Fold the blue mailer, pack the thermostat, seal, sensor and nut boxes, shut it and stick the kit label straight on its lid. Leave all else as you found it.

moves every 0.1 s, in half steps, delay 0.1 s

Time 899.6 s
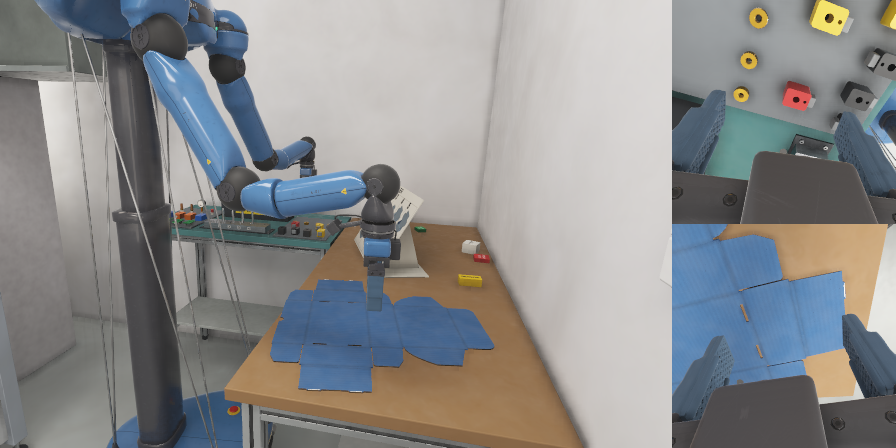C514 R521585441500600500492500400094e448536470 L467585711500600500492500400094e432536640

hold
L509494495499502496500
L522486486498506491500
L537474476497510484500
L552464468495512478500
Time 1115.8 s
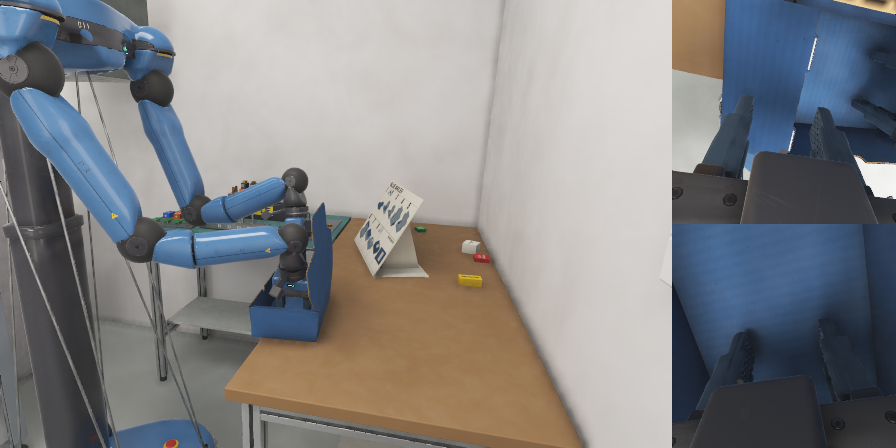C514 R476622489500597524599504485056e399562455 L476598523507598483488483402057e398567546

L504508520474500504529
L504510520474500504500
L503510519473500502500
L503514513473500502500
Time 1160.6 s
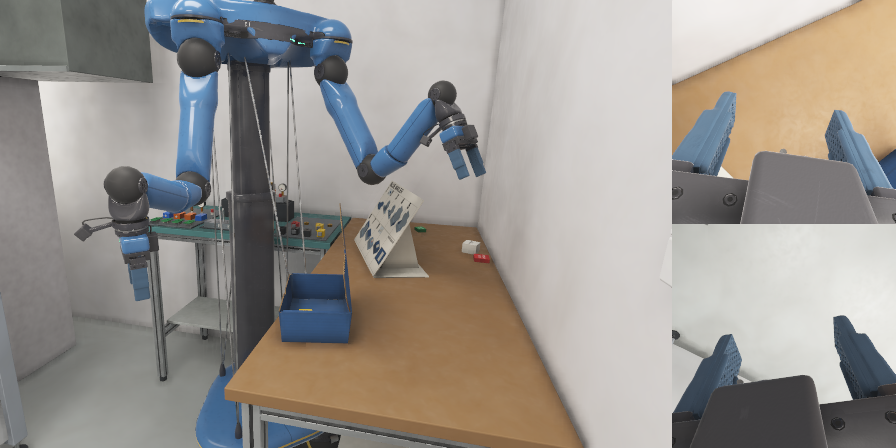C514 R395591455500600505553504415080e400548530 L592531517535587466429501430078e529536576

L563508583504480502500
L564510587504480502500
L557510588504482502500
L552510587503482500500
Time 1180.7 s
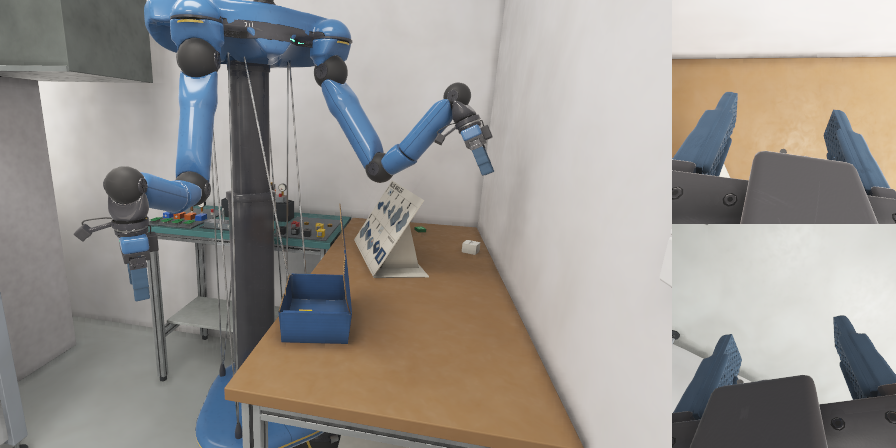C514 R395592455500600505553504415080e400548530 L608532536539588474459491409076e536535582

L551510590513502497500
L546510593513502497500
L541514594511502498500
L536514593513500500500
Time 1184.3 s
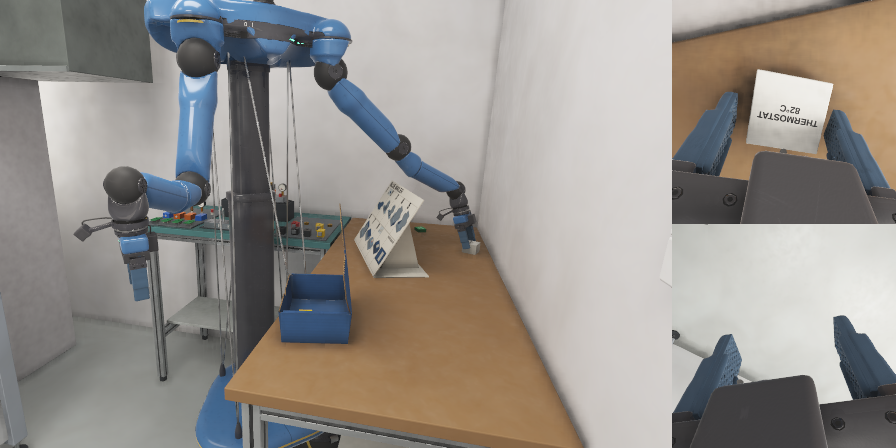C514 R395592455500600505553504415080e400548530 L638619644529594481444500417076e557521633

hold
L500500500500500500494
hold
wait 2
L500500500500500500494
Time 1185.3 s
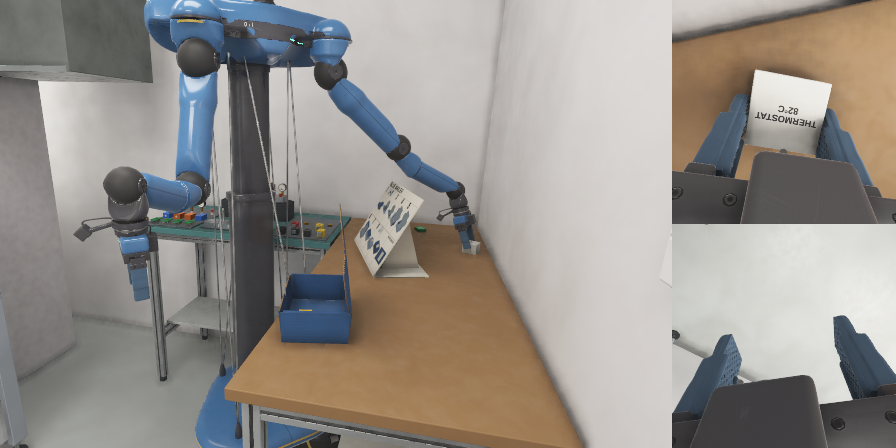C514 R395592455500600505553504415080e400548530 L638619644529594481444500417058e556522633

L500498500
L500498500
hold
L501498502500500500494
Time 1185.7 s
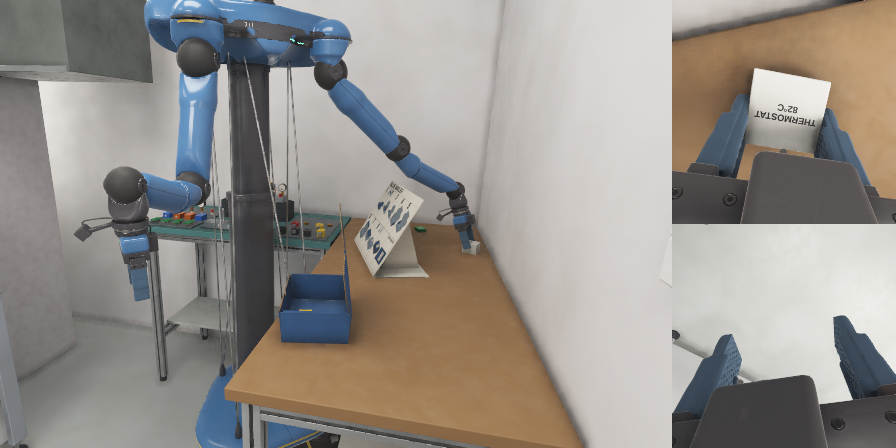C514 R395592455500600505553504415080e400548530 L638619644529594481444500417055e556522633

hold
hold
L499488498502502506500
L496470498506502513500
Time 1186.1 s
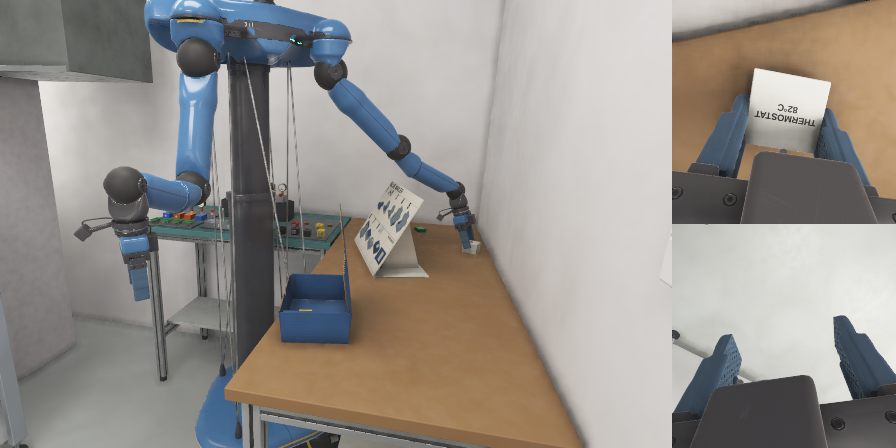C514 R395591455500600505553504415080e400548530 L638619644529594481444500417055e557521633

L493446504511500519500
L488424508515500521500
L488406508513500518500
L487400509509500513500
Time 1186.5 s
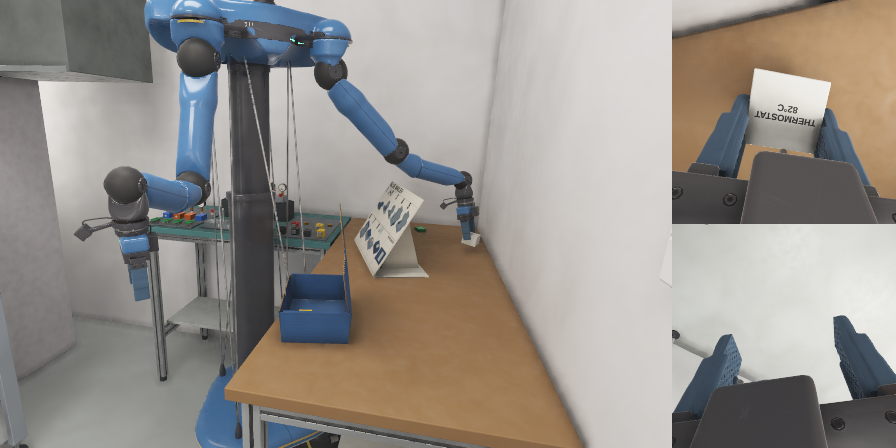C514 R395591455500600505553504415080e400548530 L637608645517598488444500417055e554525630

L489398509505500509500
L492396509504496505500
L488400505506492500500
L483404499509490498500
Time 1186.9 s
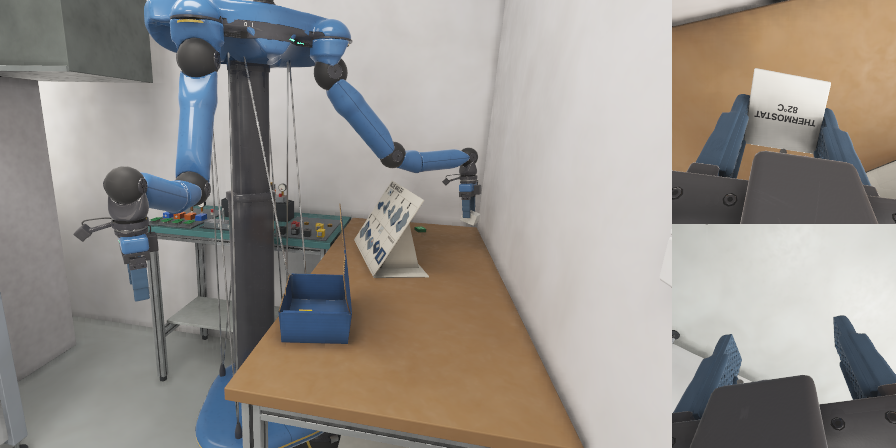C514 R395592455500600505553504415080e400548530 L634585647511599494445501416055e551528628

L479404491507486496500
L478404484508482493500
L483408477505480488500
L491414465501478483500
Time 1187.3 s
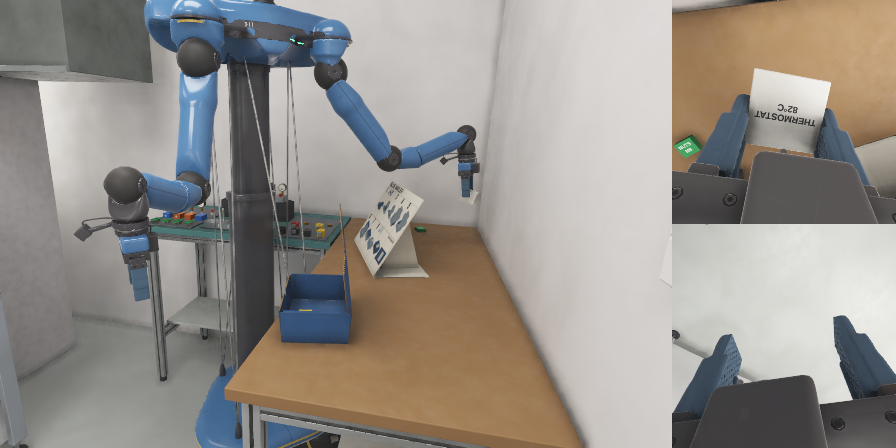C514 R395592455500600505553504415080e400548530 L630564645515599501455508411055e548531625

L500428445499482480500
L508440424497486479500
L512452410494492481500
L513458405494496484500
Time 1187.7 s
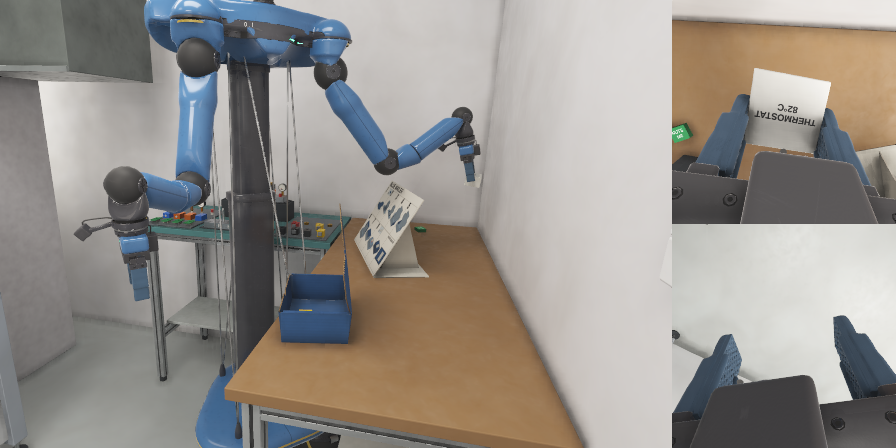C514 R395591455500600505553504415080e400548530 L630548633529596504469514406055e546534620

L509462403493498485500
L500466402492500488500
L495472402489500491500
L492476402489502491500
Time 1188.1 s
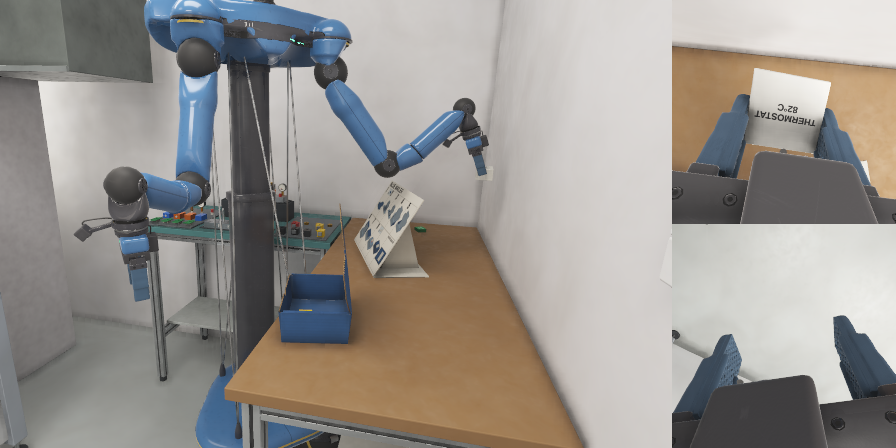C514 R395592455500600505553504415080e400548530 L631539612539592501473512405055e545535611

L487478403489502494500
L483478404490502495500
L480480404489502496500
L476484402487502498500
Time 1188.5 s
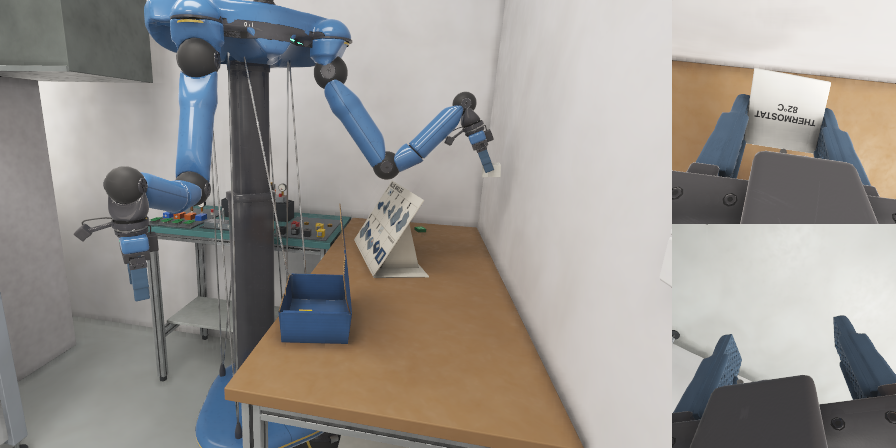C514 R395591455500600505553504415080e400548530 L628534590544589493472506404055e544535603

L473488402489502499500
L470490401489502499500
L468490401487500500500
L466492400487500500500
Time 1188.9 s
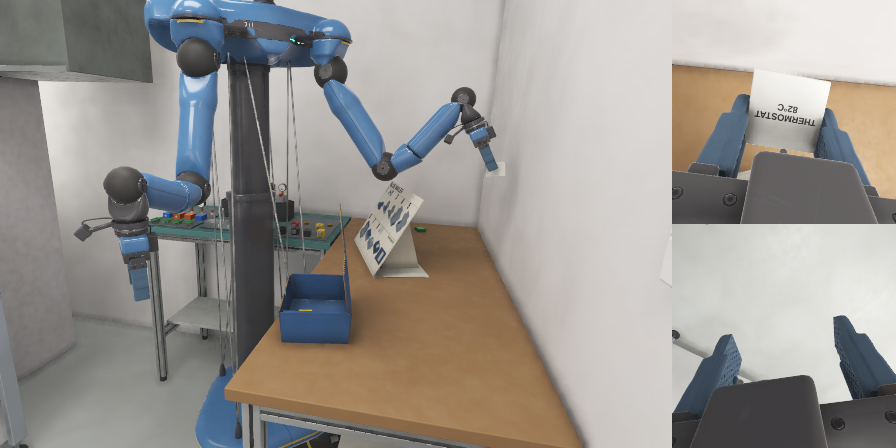C514 R395592455500600505553504415080e400548530 L623532568545588485472498404055e541535595

L467490404489502502500
L467488410489502502500
L460486413487502503500
L452484414487502503500
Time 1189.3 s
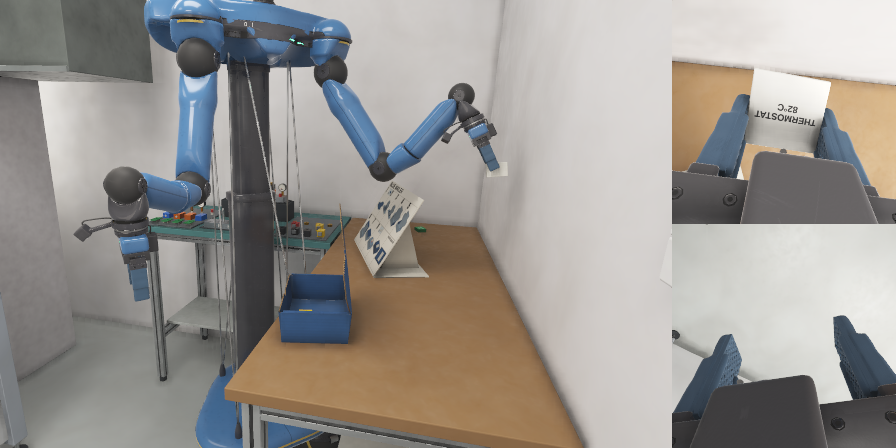C514 R395592455500600505553504415080e400548530 L615530546544587477471490405055e539535587

L447482417487504503500
L441482419487504503500
L438484419487502503500
L438484419488502505500
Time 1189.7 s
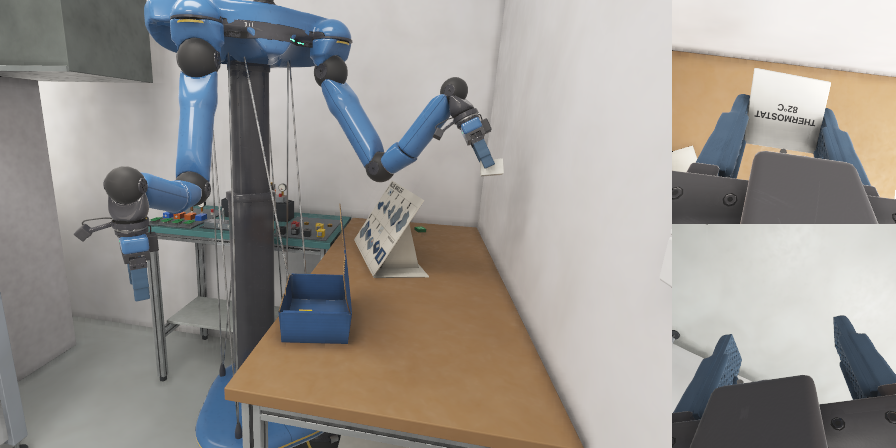C514 R395592455500600505553504415080e400548530 L603526528541585468470480407055e535534579

L435484421488504505500
L439486429491504505500
L462492456494502502500
hold
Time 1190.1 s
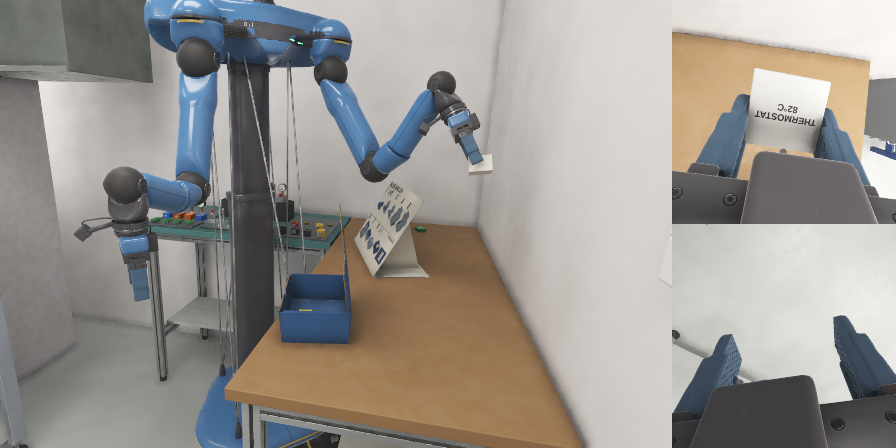C514 R395592455500600505553504415080e400548530 L589523510538584461469472409055e530533572

L500500503498500501500
hold
L496498498
L467494471497502503500
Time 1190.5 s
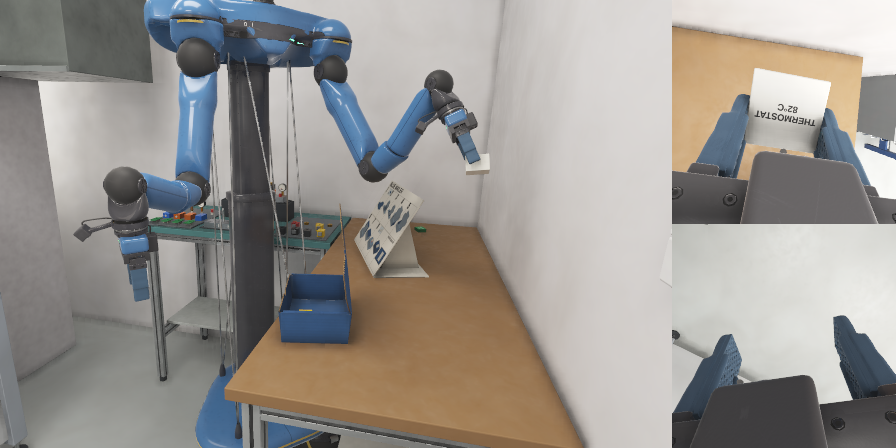C514 R395592455500600505553504415080e400548530 L588523509537584460469470410055e530533571

L438488443491504505500
L421486433490504506500
L418486436491502508500
L416486443491502511500
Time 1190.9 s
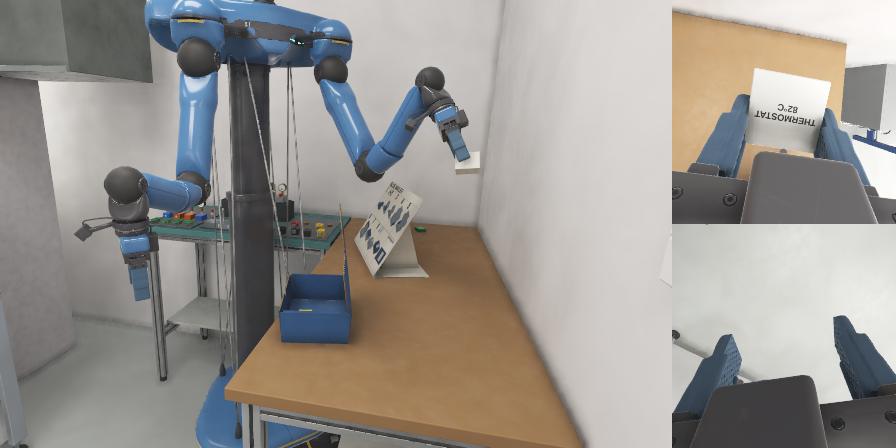C514 R395592455500600505553504415080e400548530 L577521499533583455469465412055e526533567

L415488447491504511500
L410490448492504509500
L406492449494504511500
L406496455495504512500
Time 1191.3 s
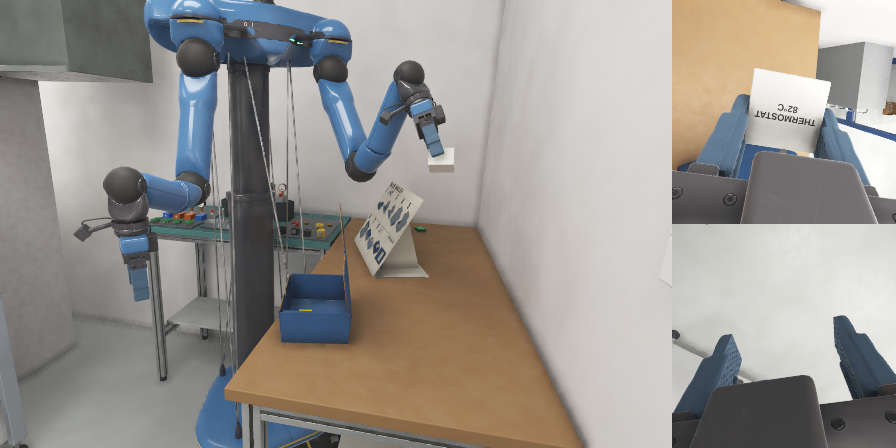C514 R395592455500600505553504415080e400548530 L557519486527582449470457415055e518532561

L406502462495502512500
L406506468495502512500
L403508473496502511500
L401508480499502511500
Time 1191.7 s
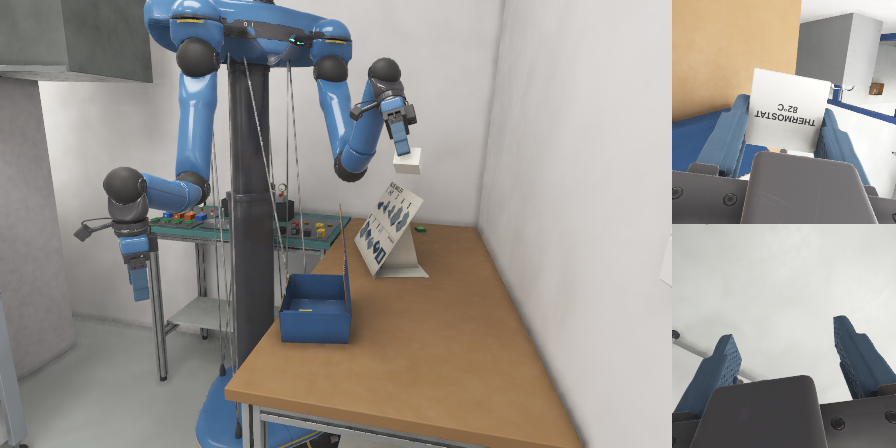C514 R395592455500600505553504415080e400548530 L536519477518582446472451417055e510532558

L403510486499502511500
L403514491500502513500
L401518496500502513500
L401520498502500511500
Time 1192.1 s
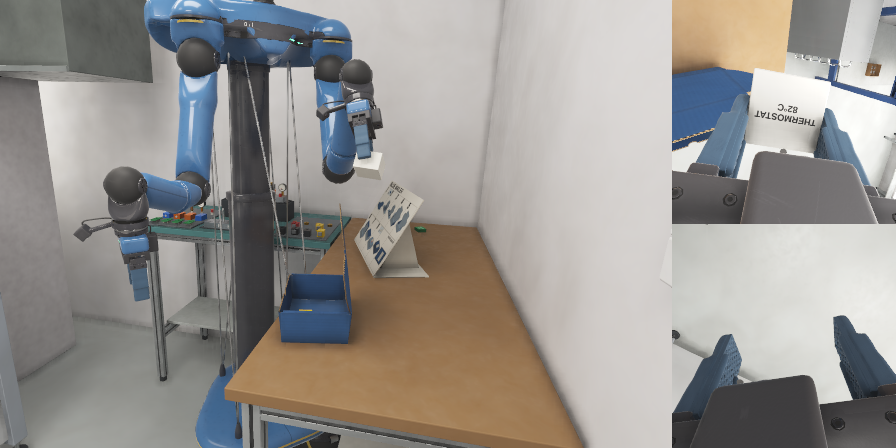C514 R395592455500600505553504415080e400548530 L514522474510583445476449418055e501533557

L402522503503498510500
L406530510506494510500
L412544518508490509500
L431566528512488505500
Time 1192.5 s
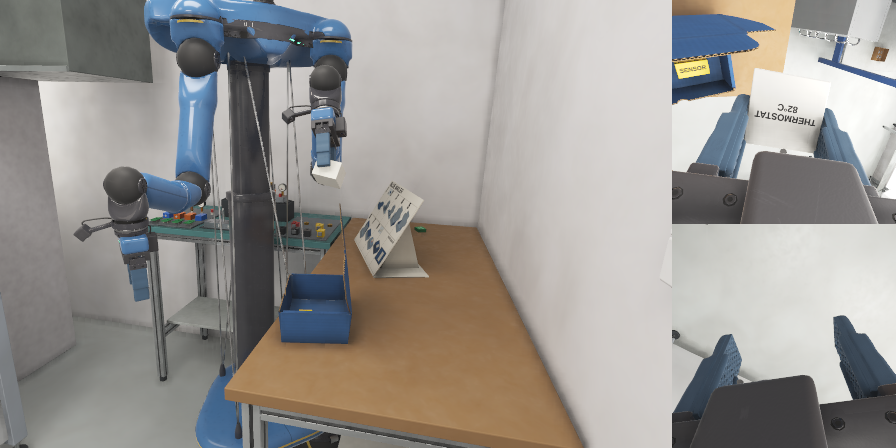C514 R395592455500600505553504415080e400548530 L493527474505585448482449416055e491535560

L455582534518486500500
L475590535521484497500
L486594536522486495500
L494594536522488492500
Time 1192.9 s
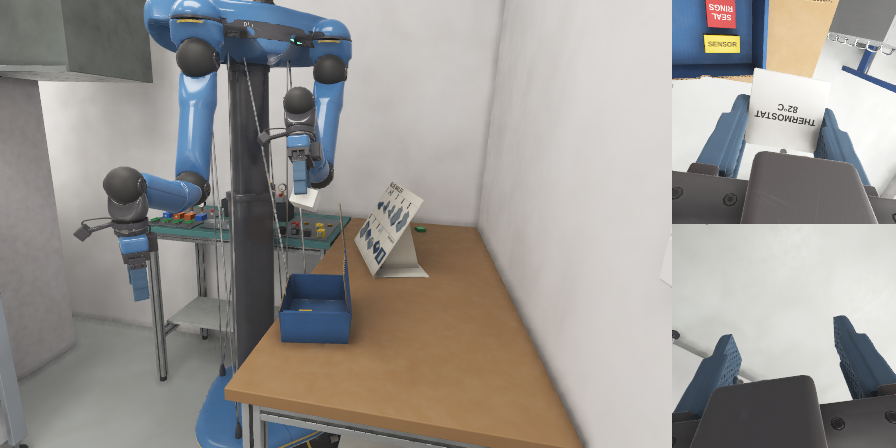C514 R395592455500600505553504415080e400548530 L481545481509591460492461408055e486539567

L501594538522488489500
L505592543522488486500
L508588546522492486500
L517588544521494487500
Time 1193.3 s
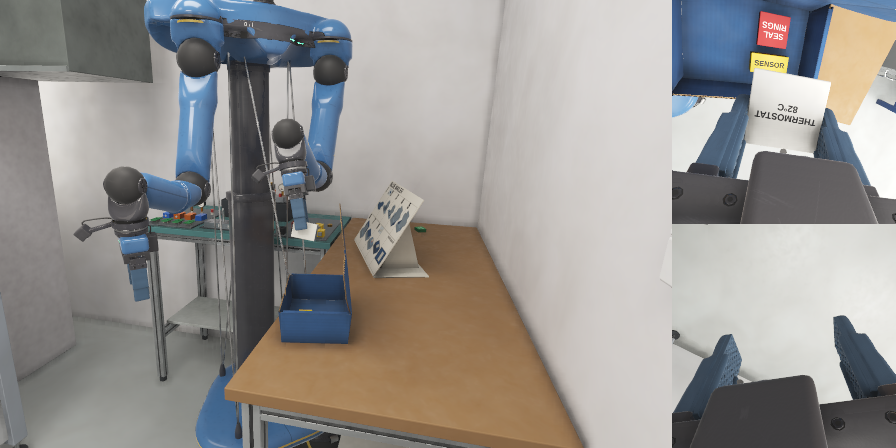C514 R395592455500600505553504415080e400548530 L481566489520595478499477403055e485543574

L524590540519496486500
L533588532518498487500
L539586524515498490500
L543584519512500492500
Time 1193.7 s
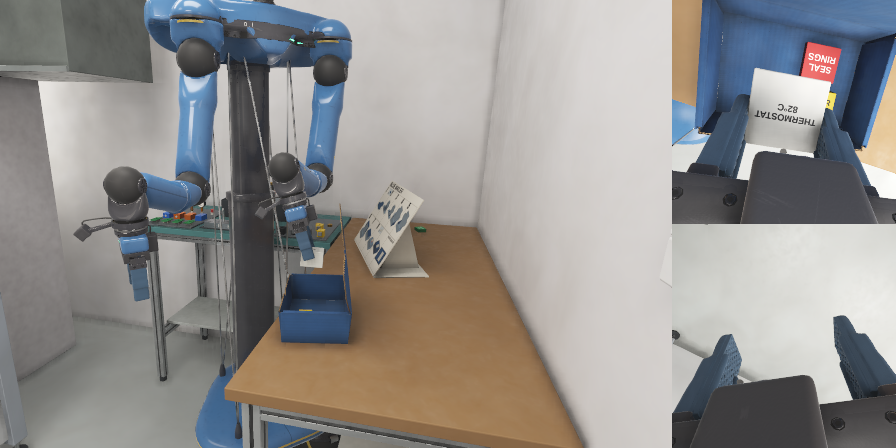C514 R395591455500600505553504415080e400548530 L486586498531595493500493400055e486545579

L539584514510502494500
L528588511
L518588506502500499500
L510568499
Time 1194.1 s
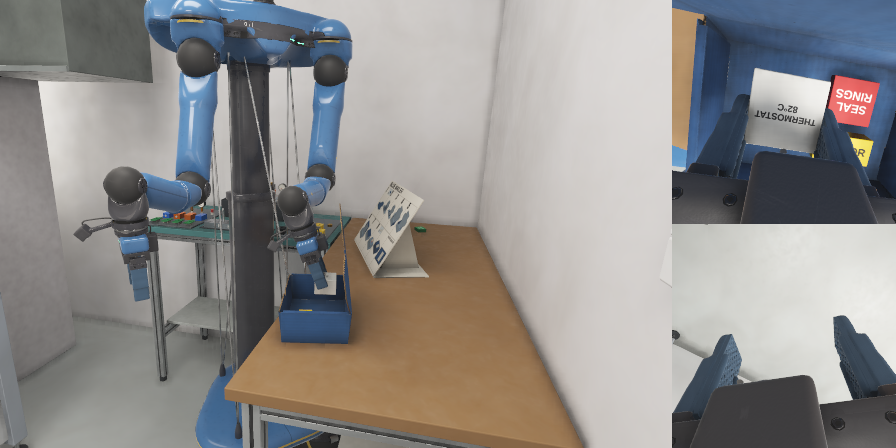C514 R395592455500600505553504415080e400548530 L495606501535594501500501400055e487545579

L506542495
L503524497
L503516500
hold
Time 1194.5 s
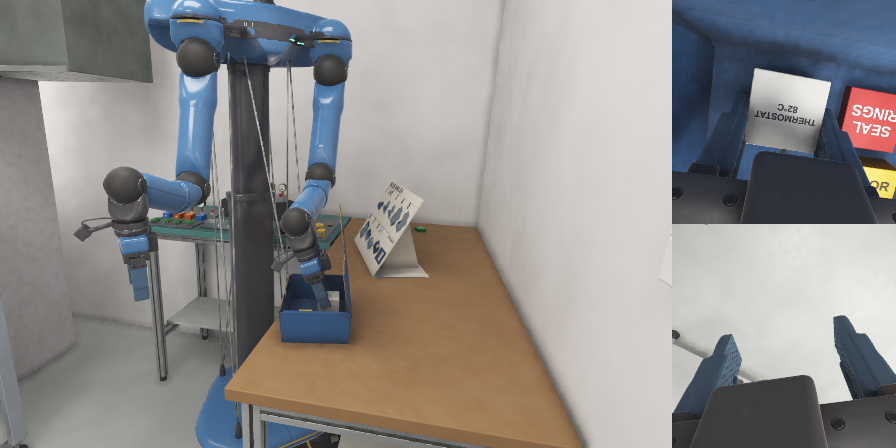C514 R395592455500600505553504415080e400548530 L496617501535594501500501400055e488544577

hold
L501500502500500500514
L500500500500500500513
hold
hold
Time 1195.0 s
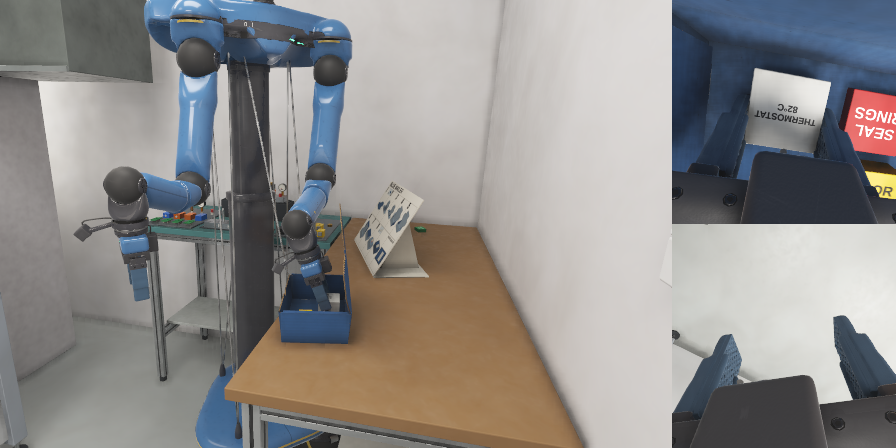C514 R395592455500600505553504415080e400548530 L497618501535594500500500400055e488544577

hold
hold
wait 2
L498496501
L497478503
